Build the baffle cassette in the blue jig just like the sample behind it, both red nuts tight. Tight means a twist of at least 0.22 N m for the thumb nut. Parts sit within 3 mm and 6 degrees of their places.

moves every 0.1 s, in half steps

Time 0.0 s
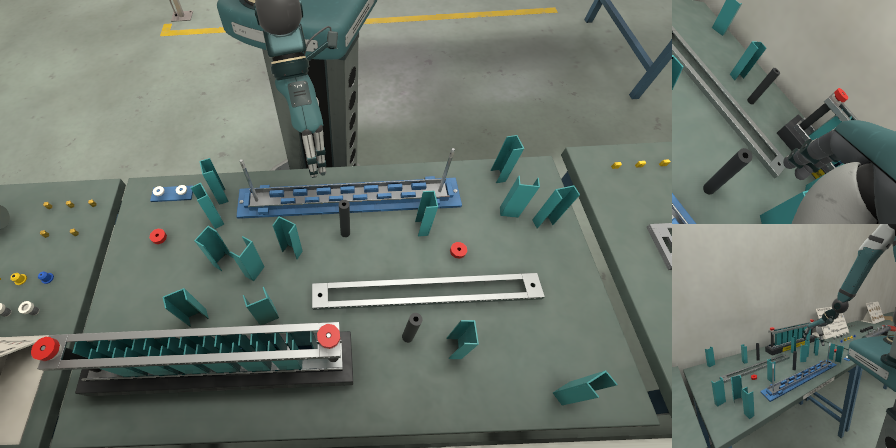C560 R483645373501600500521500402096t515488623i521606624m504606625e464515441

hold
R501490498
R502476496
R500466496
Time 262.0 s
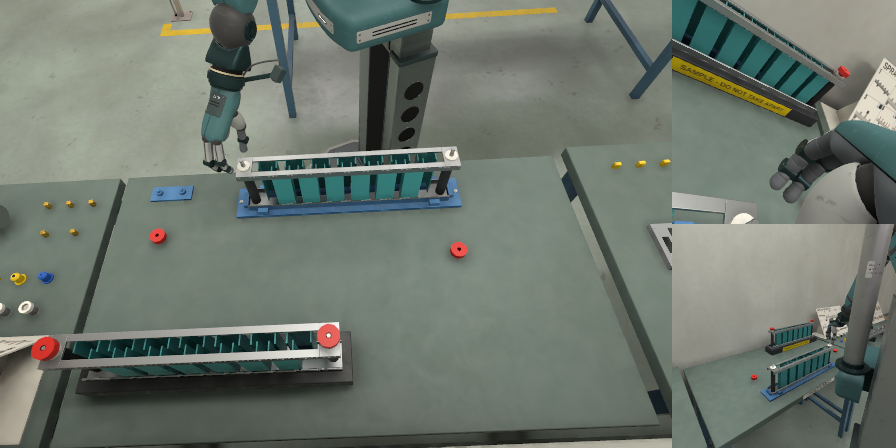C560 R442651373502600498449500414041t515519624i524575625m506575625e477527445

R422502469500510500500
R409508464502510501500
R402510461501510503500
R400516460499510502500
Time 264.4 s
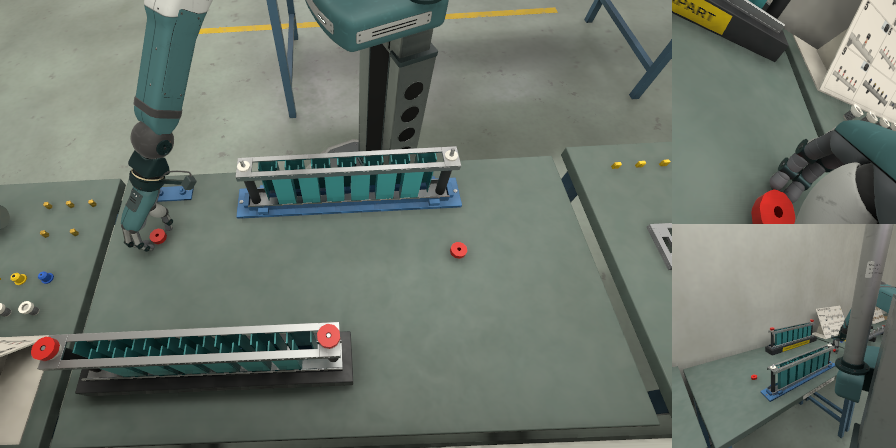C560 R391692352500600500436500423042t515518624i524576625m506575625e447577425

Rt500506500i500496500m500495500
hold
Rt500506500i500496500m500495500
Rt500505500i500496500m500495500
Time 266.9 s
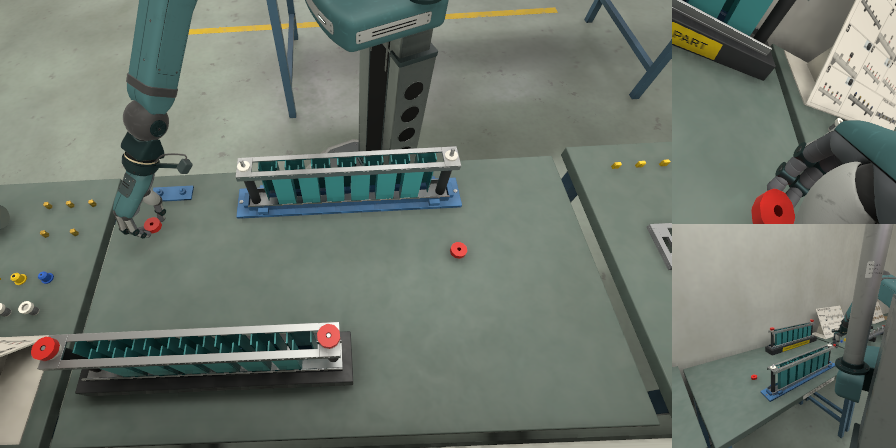C560 R394679353500600500437500423027t515526624i524569625m506568625e449565427

R568452529500492500500
R577446533500492500500
R583442535501492498500
R586440534503490499500
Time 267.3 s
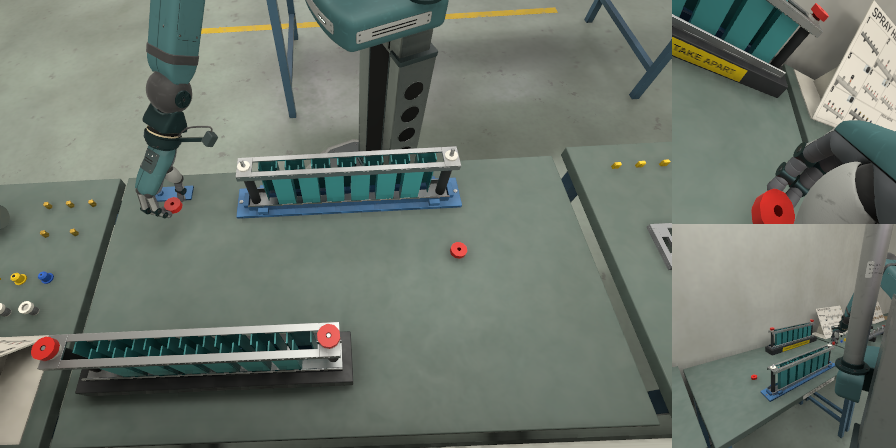C560 R409669360499600499441499419027t515526624i524569625m506567625e457549432

R586442534503490499500
R586442534501490498500
R586440534501490498500
R586440534503488499500
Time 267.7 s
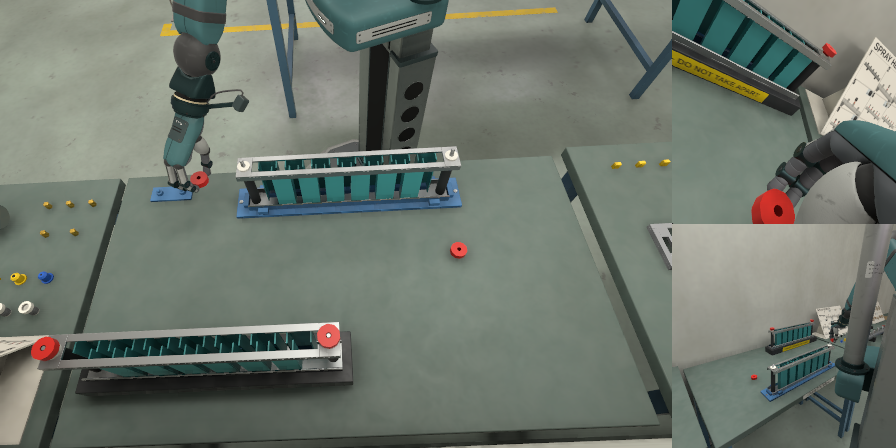C560 R426657367499600499447499415027t515526624i524569625m506567625e468535439

R584444533503488499500
R574450529501490498500
R564460523501492498500
R548476516501492498500
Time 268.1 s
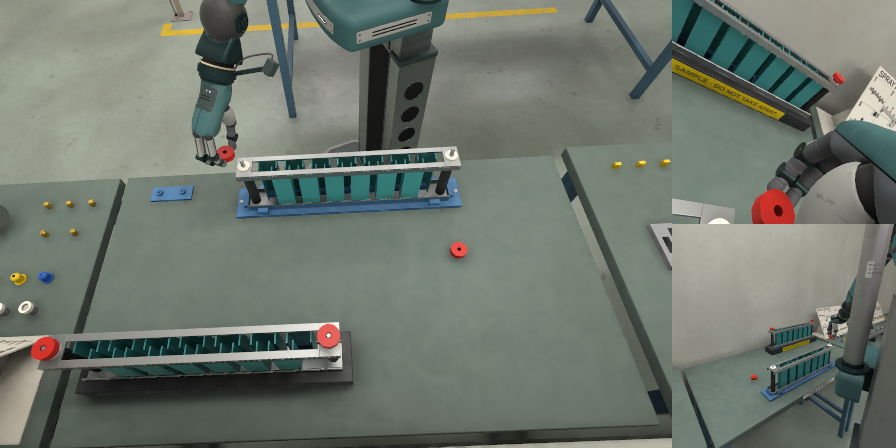C560 R441646374499600500453499412027t515526624i524569625m506567625e478524449

R533490510
R516496504
hold
R502500501
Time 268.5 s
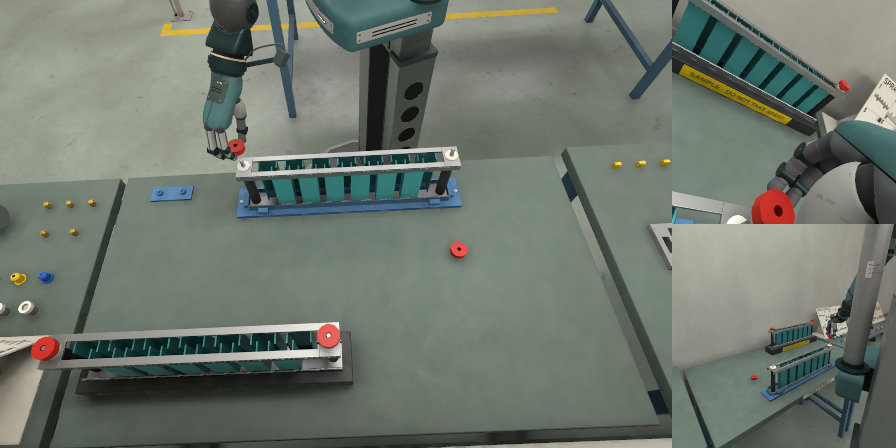C560 R445645375499600500455500411027t515526624i524569625m506567625e480523451

hold
hold
hold
R500514500500498500500
R501526498
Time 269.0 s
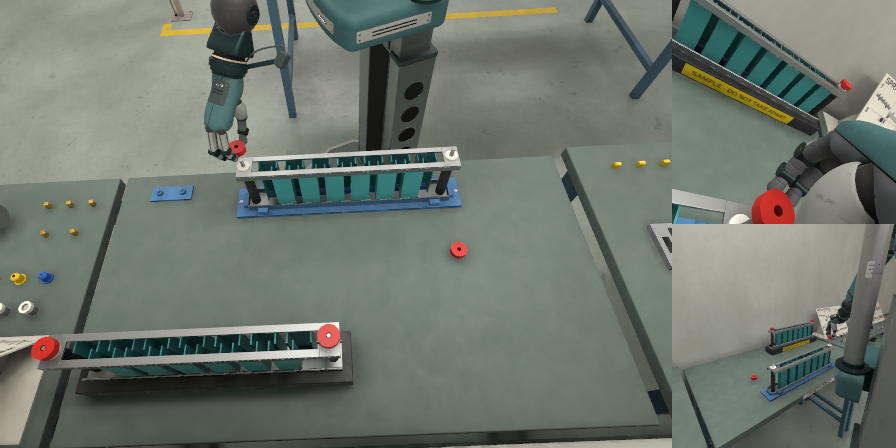C560 R446647375499600500455500410027t515526624i524569625m506567625e480523450

R501530498501498503500
R500526500499498502500
R501522503
R500516500
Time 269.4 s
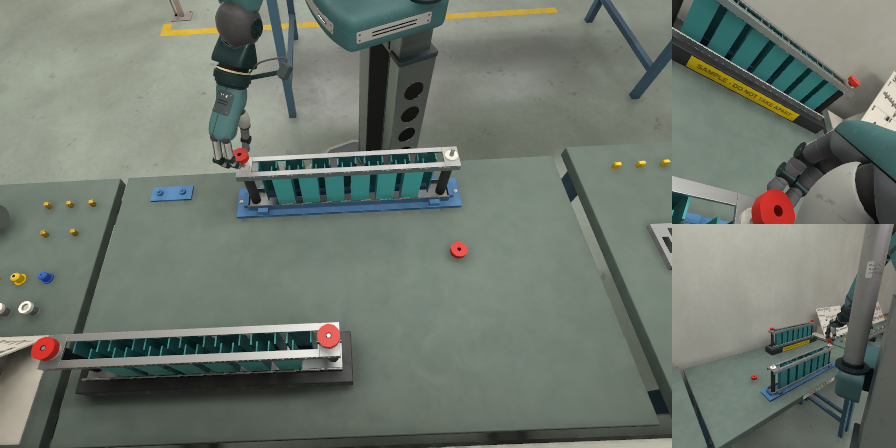C560 R446651375498600500456499410027t515526624i524569625m506567625e478526446

R500510500
hold
hold
hold
R500506500
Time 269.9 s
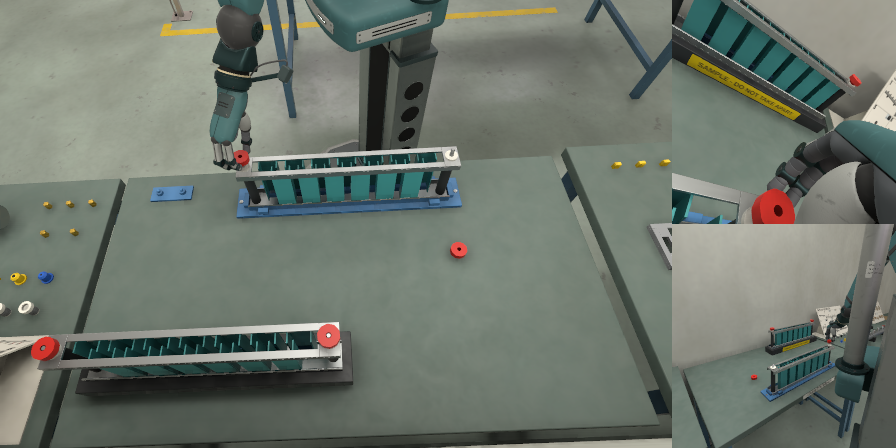C560 R446653375498600500456499410027t515526624i524569625m506567625e477526445

R500512500
R500510500
hold
hold
hold
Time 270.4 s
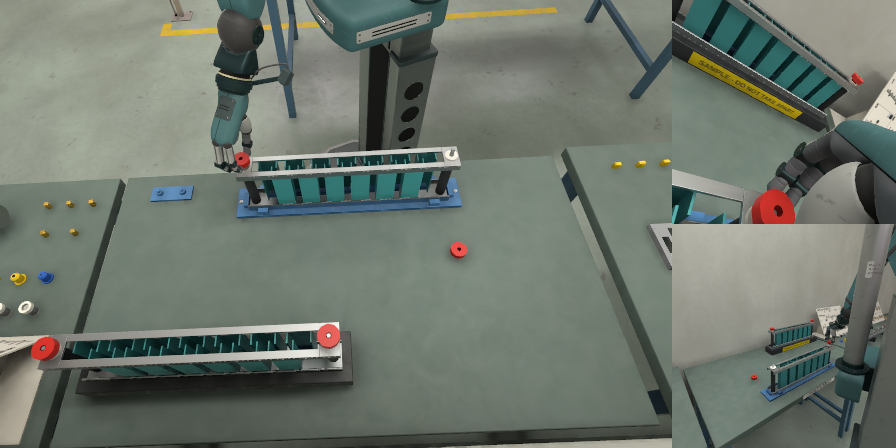C560 R445654375498600500456499410027t515526624i524569625m506567625e477527444

Rt500503500i500499500m500498500
Rt501500500i500499500m500499500
Rt500498500i500502500m500502500
Rt500496500i500504500m500504500
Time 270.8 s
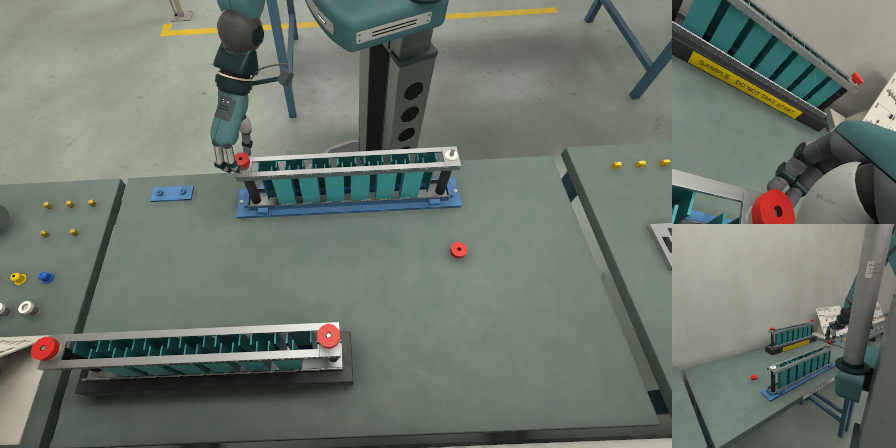C560 R445654375498600500456499410029t515525625i524569625m506568626e477527444

Rt500492500i500508500m500508500
Ri500506500
Rt500496500i500502500
hold
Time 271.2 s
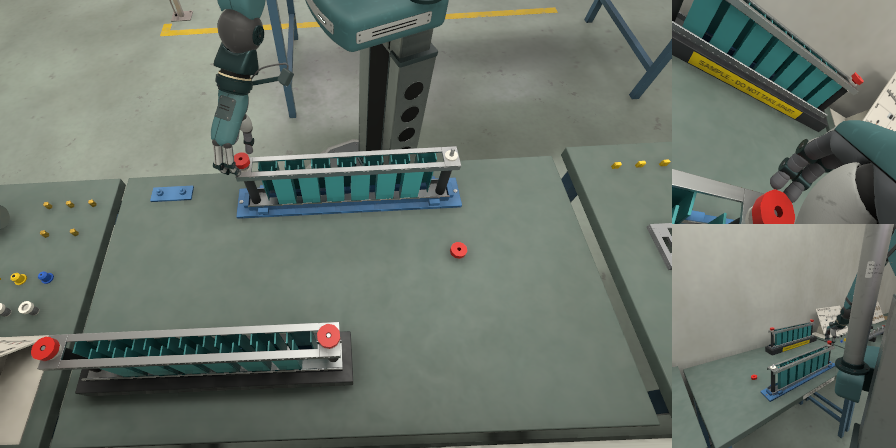C560 R446654375498600500456499410043t515518625i524575625m506576626e477527444

hold
hold
Rm500499500
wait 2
R500476500
R500454500503498499500i500501501
R501460503513490501500
